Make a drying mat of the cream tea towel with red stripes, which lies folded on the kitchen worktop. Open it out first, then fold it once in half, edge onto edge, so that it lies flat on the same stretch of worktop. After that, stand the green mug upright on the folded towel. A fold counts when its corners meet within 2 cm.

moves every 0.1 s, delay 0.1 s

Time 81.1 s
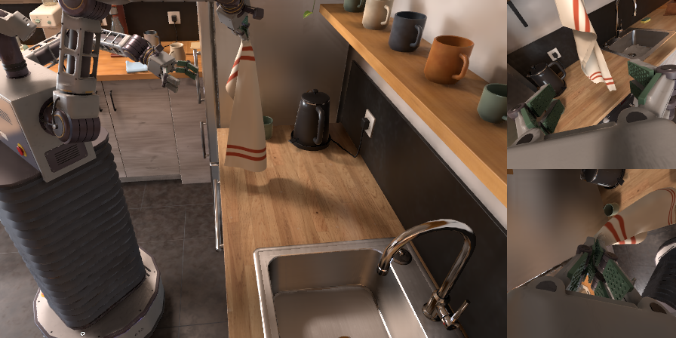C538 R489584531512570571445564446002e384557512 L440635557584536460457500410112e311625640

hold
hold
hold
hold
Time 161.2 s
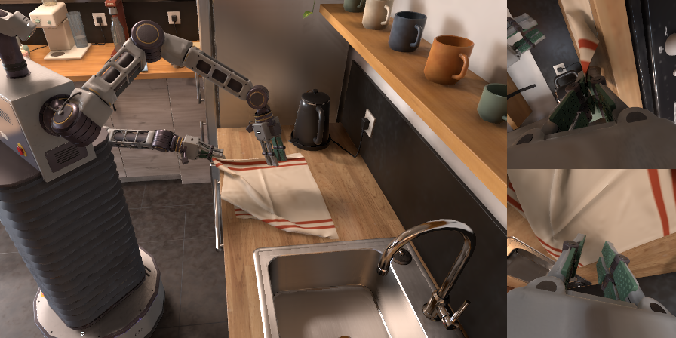C538 R519692512528592471575498567032e412597547 L465714553597525496475597501002e314710588

R472502456504517502500
R471506457504517502500
R472507457503516502500
R472507458503515502500
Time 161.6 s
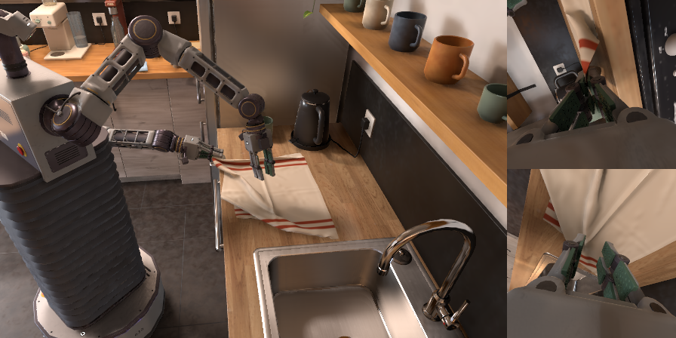C538 R508693493518594471589498546032e413592542 L465714553597525495475597501002e314710588

R472507459504516502500
R472507458504516502500
R472508458504516502500
R474507462503515502500
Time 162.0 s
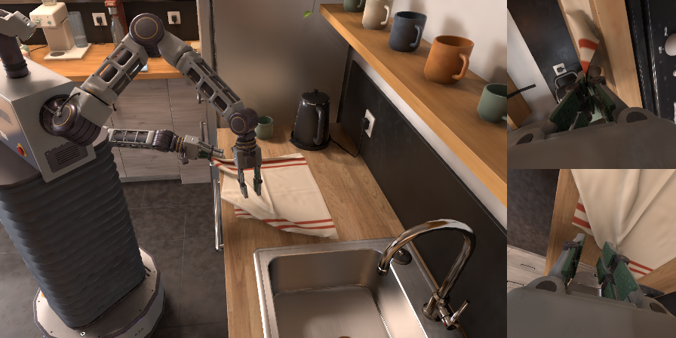C538 R496697474508596473597499524032e417589536 L465714553597525495475597501002e314710588

R483504476502509501500
hold
hold
hold
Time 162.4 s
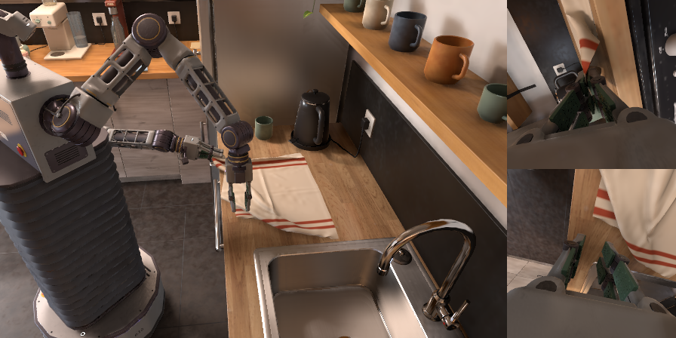C538 R489700463503597476599499510032e421588530 L465714553597525496475597501002e314710588

hold
hold
hold
R499499499
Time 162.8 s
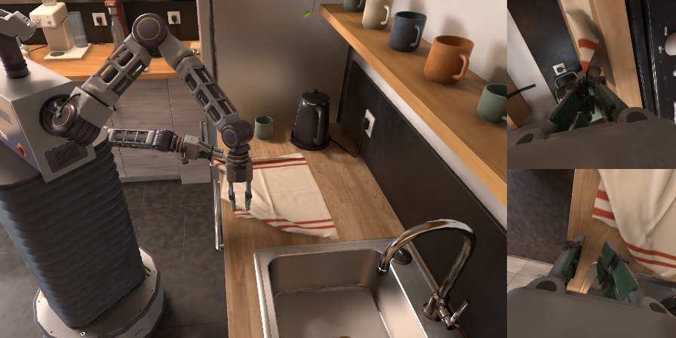C538 R489699464503597476599500510032e421588530 L465714553597525496475597501002e314710588

hold
hold
hold
R498503502500507500468 L496500500
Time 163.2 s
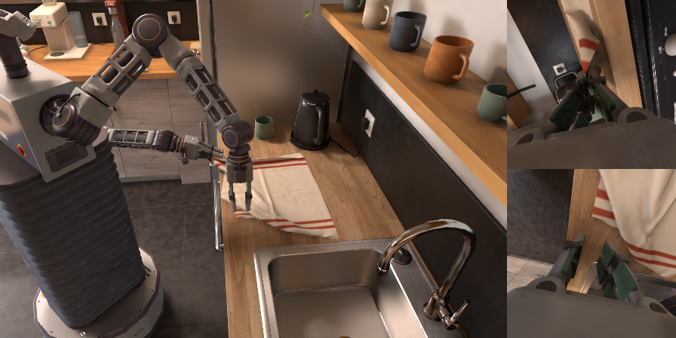C538 R490700464503597476599500510032e421588530 L465714553597525496475597501002e314710588

R497508504500515500500 L494501499500499500500
R496510506500518500500 L494502499
R496510505500518500500 L495501499500499500500
R496510505500517500500 L495501500
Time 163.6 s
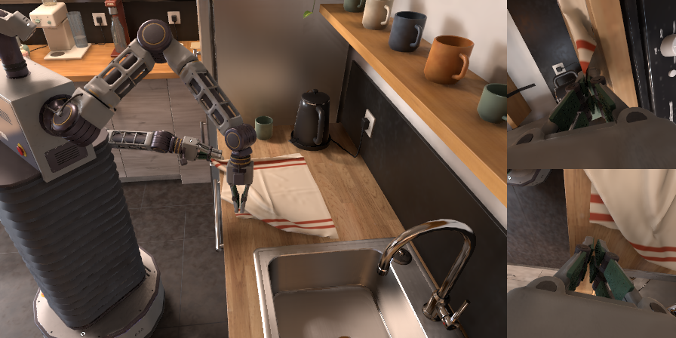C538 R489704466497597476599500489000e423593533 L463715553597525497475597501002e312711587

R496510505500517500500 L495500499500499500500e500500501
R497510505500518499500 L495500499e501499504
R497510505500518499500 L496500500500499500500e501498504
R497511505500515500500 L496500500501499500500e501499502
